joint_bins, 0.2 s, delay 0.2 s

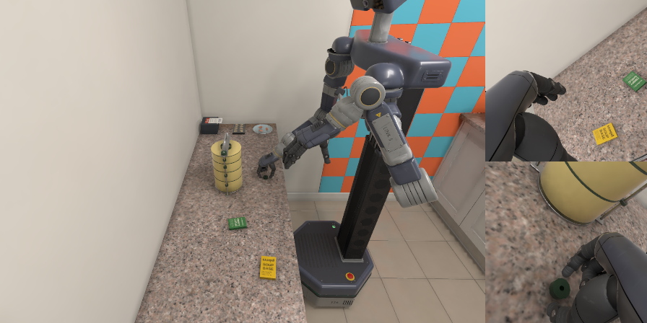R joints 63 11 -110 88 -20 -61 57, 412 -42 18, 0 0 -100, 100 -2 0, 22, tips 16 21 124, 16 72 125, 6 44 65, -10 42 58, -22 41 52. L joints -85 -67 142 120 82 -109 9, 321 401 435, 0 0 -100, -100 0 0, 96, tips 15 12 123, 21 -106 124, 4 -106 125, -13 -107 122, -28 -104 102. Torso joints 710. Base. Camera 474 1012 872, 4 -81 -58, -100 -3 -3

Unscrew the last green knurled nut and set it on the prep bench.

128 129 128 132 129 125 126 69 128 128 128 129 129 128 128 128 129 128 126 130 127 129 128 128 128 128 128 128 128 128 255 128 128 128 128 128 128 128 128 128 128 128 128 128 128 128 128 128 128 128
